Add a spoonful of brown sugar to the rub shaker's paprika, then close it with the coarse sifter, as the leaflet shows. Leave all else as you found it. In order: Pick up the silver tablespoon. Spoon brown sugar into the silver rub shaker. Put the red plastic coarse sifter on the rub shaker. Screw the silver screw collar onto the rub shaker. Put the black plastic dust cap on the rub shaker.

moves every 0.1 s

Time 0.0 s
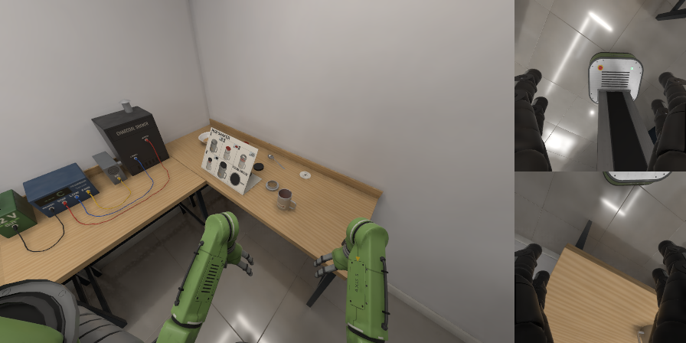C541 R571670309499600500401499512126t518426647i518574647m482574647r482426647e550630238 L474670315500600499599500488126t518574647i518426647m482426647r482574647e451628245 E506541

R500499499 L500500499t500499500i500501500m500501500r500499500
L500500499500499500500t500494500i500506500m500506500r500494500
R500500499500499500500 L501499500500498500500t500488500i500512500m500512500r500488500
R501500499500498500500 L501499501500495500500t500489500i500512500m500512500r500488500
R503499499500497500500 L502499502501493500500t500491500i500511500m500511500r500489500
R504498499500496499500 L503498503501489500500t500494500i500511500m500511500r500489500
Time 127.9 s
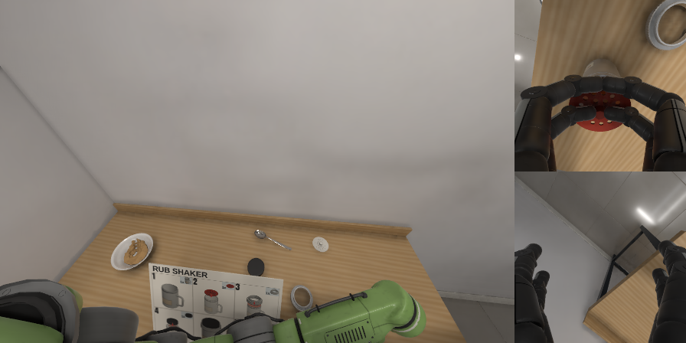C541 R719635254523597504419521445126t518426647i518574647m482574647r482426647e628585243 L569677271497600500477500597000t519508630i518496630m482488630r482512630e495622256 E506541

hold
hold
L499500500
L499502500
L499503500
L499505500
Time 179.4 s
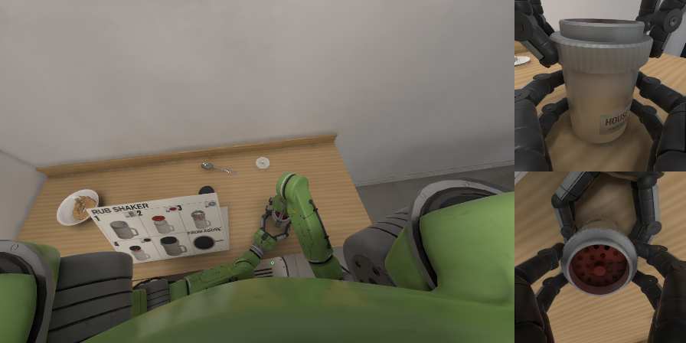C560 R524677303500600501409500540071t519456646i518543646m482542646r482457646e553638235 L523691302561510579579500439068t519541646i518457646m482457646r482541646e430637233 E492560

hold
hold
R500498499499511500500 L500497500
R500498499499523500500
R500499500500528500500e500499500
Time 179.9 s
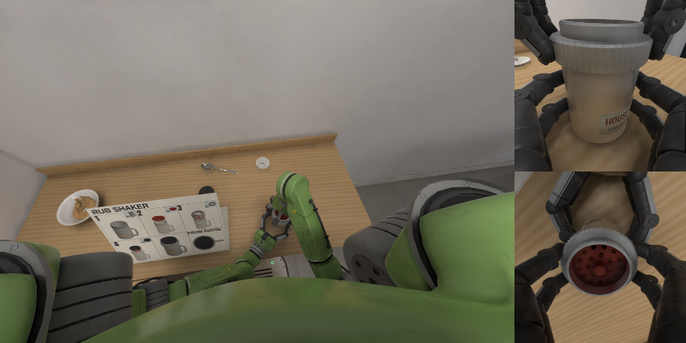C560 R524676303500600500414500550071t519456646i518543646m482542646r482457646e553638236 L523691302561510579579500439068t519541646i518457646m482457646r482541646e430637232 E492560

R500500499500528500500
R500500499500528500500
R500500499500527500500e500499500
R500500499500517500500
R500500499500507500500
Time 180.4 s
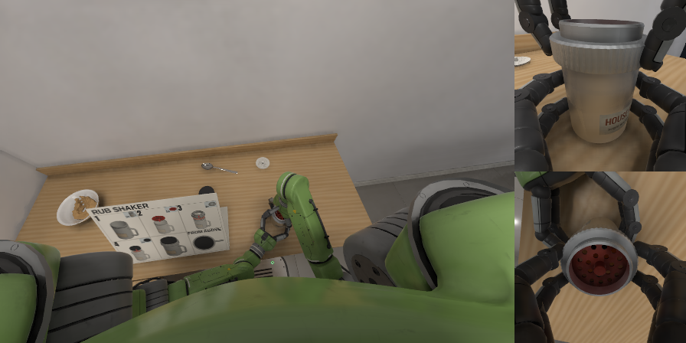C560 R525676303500600501448500586071t519456646i518543646m482542646r482457646e553638235 L523691302561510579579500439068t519541646i518457646m482457646r482541646e430637232 E492560

hold
hold
R499500499500509500500
R499500499500519500500
R500500500500524500500
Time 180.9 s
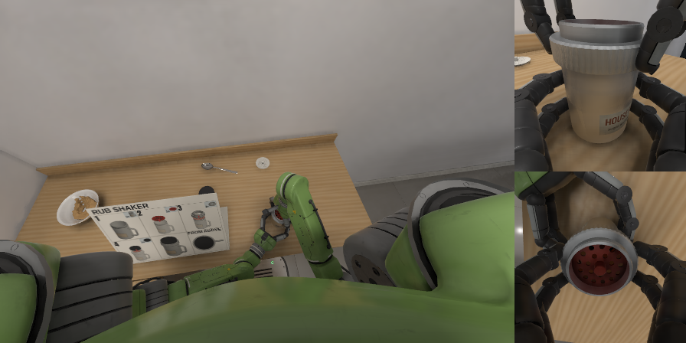C560 R525676303500600501457499590071t519456646i518543646m482542646r482457646e553638235 L523691302561510579579500439068t519541646i518457646m482457646r482541646e430637232 E492560

R500500500500523500500e499499500
R500500500500515501500i501449482m501450482r501550483
Ri501449482m501450482r501550483
R500499499500501500500i501449482m501450482r501550483
Ri501449482m501450482r501550483
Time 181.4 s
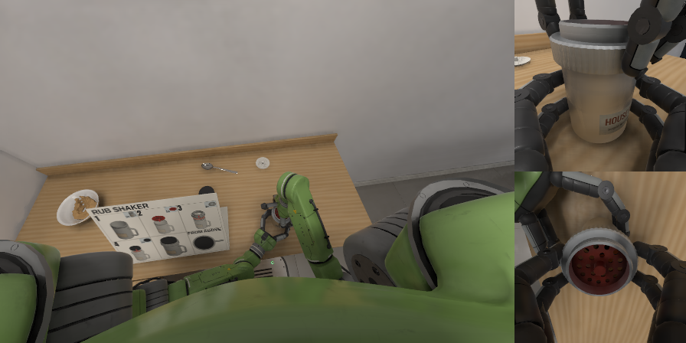C560 R525676303500600501481499598071t519456646i518543646m482542646r482456646e553638235 L523691302561510579579500439068t519541646i518457646m482457646r482541646e430637232 E492560

Ri501449482m501450482r501550483
R500500500500501500500i501449482m501450482r501550483
R500500500500507500500i501449482m501450482r501550483
R500500500500513500500i501449482m501450482r501550483
R500500500500517501500i501449482m501450482r501550483
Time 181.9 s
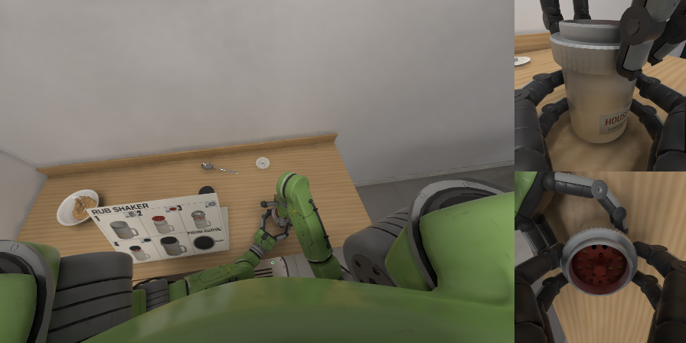C560 R525676303501600500490500600071t519456646i518543646m482542646r482456646e553638236 L523691302561510579579500439068t519541646i518457646m482457646r482541646e430637232 E492560

R500500499500516501500i501449482m501450482r501550483
R500500499500510500500i501449482m501450482r501550483
R499500499500504500500i501449482m501450482r501550483
Ri501449482m501450482r501550483
R500500500i501449482m501450482r501550483
R500500500i501449482m501450482r501550483
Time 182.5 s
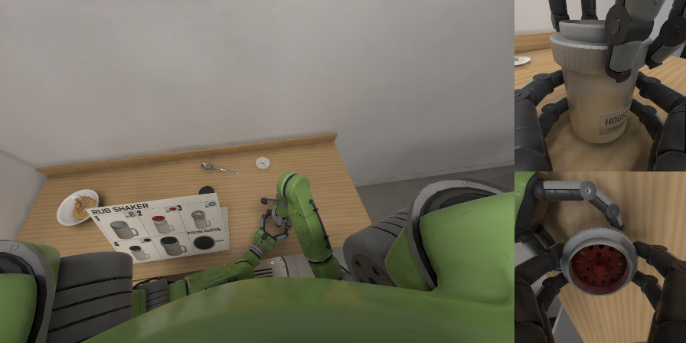C560 R525676303500600500506500600071t519456646i518543646m482542646r482456646e553639236 L523691302561510579579500439068t519541646i518457646m482457646r482541646e430637232 E492560

R500500500500501500500i501449482m501450482r501550483
R499500499500507500500i501449482m501450482r501550483
R499500499500513500500i502449482m502450482r502550483
R500500499500517500500i502449482m502450482r502550483
R500500499500516500500i502449482m502450482r502550483
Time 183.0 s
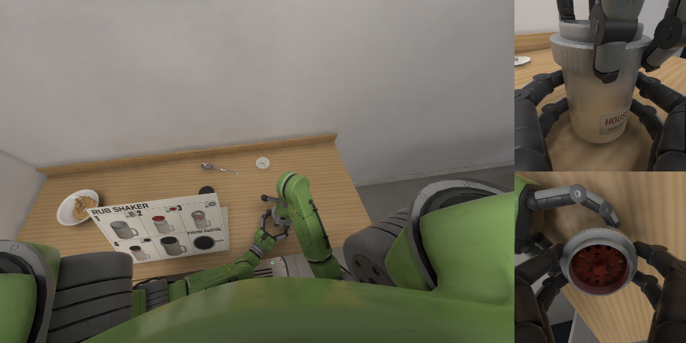C560 R525676303501600500524500597071t519456646i518543646m482542646r482457646e553639236 L523691302561510579579500439068t519541646i518457646m482457646r482541646e430637232 E492560

R500500500500510500500i502449482m502450482r502550483
Ri502449482m502450482r502550483
Ri502449482m502450482r502550483
Ri502449482m502450482r502550483
R499500499500502500500i502449482m502450482r502550483
R499500499500507500500i502449482m502450482r502550483
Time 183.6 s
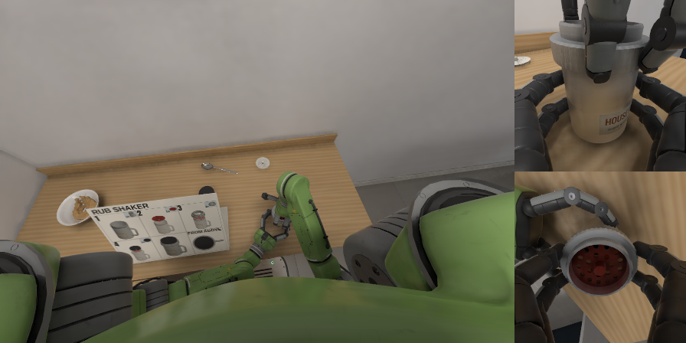C560 R525676303501600500530500595071t519456646i518543646m482542646r482457646e553640236 L523691302561510579579500439068t519541646i518457646m482457646r482541646e430637232 E492560

R499500499500511501500i502449482m502450482r502550483
R500500500500514501500i502449482m502450482r502550483
R500500500500514500500i502449482m502450482r502550483
R500500500500509500500i502449482m502450482r502550483
Ri502449482m502450482r502550483
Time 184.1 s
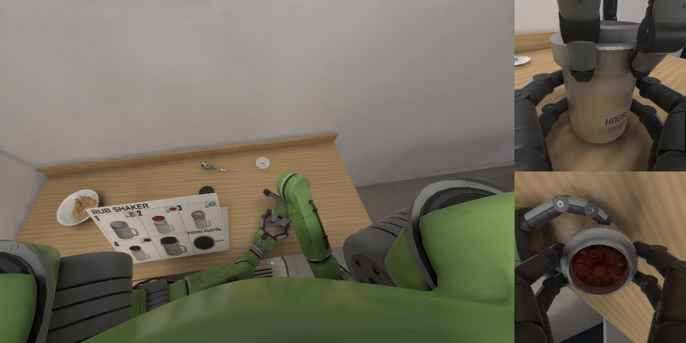C560 R525677303501600500548500588071t519456646i518543646m482542646r482456646e553640236 L523691302561510579579500439068t519541646i518457646m482457646r482541646e430637232 E492560

Ri502449482m502450482r502550483
Ri502449482m502450482r502550483
Rt499526495i501460489m501461489r501540489
Rt500509500i501486499m501486499r501514499
Rt500499500i500501500m500500501r500500501
Rt500499500i500501500m500501500r500499500
Rt500498500i500501500m500501500r500499500
Rt500498500i500501500m500501500r500499500
Rt500495500i500505500m500506500r500495500
Rt500490500i500512500m500513500r500489500
Ri500512500m500514500r500488500 L500500500
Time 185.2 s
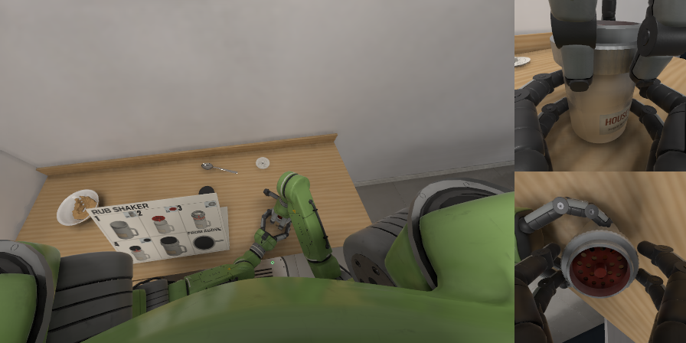C560 R525677303500600500549500587091t519446646i518552647m482553647r482447647e553640236 L523691302561510579579500439068t519541646i518457646m482457646r482541646e430637232 E492560

R500499499i500508500m500508500r500493500
hold
hold
hold
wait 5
R500502500
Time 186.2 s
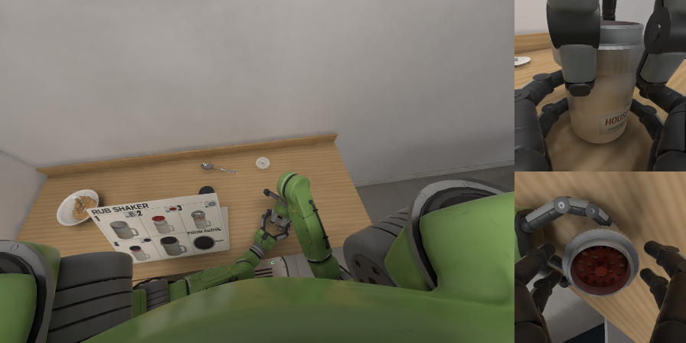C560 R525677303500600500549500587099t519443646i518557647m482558647r482442647e553640236 L523691302561510579579500439068t519541646i518457646m482457646r482541646e430637232 E492560

hold
R500501500 Li501550483m501549483r501451483
Li501550483m501549483r501451483
Li501550483m501549483r501451483
Li501550483m501549483r501451483
R500500499500495500500 Li501550483m501549483r501451483
R499500499500487500500 Li501550483m501549483r501451483
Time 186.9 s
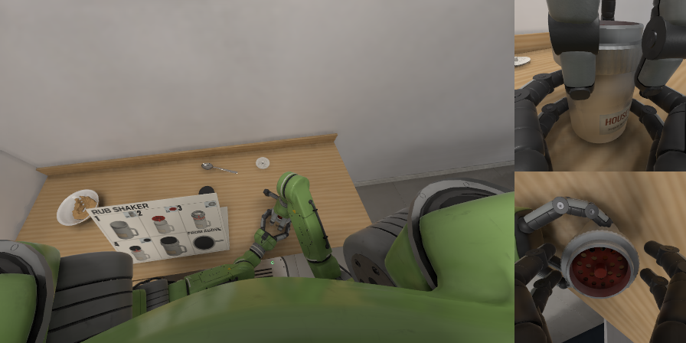C560 R525677303500600500548500588099t519443646i518557647m482558647r482442647e553641236 L523691302561510579579500439068t519541646i518457646m482457646r482541646e430637232 E492560

R499500499500474500500 Li501550483m501549483r501451483
R500499500500461500500 Li501550483m501549483r501451483
R500499500501453500500 Li501550483m501549483r501451483
R500500499501450500500 Li501550483m501549483r501451483
R500500499500448500500 Li501550483m501549483r501451483
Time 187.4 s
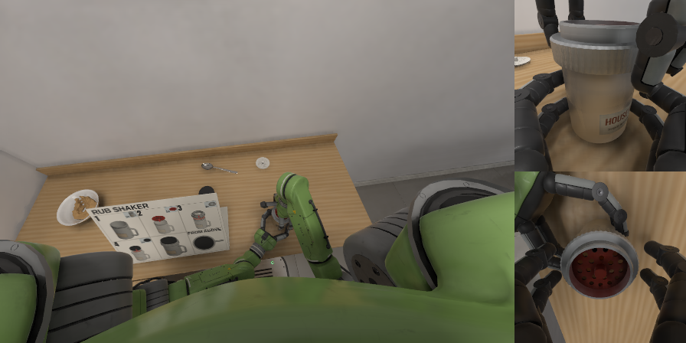C560 R525677303500600501490499599099t519443646i518557647m482558647r482442647e553639235 L523691302561510579579500439068t519541646i518457646m482457646r482541646e430637232 E492560

R500499500500448500500 Li501550483m501549483r501451483
R500499500500448500500 Li501550483m501549483r501451483
R499500499500448500500 Li501550483m501549483r501451483
R499500499500448500500 Li501550483m501549483r501451483
R500500499500450500500 Li501550483m501549483r501451483
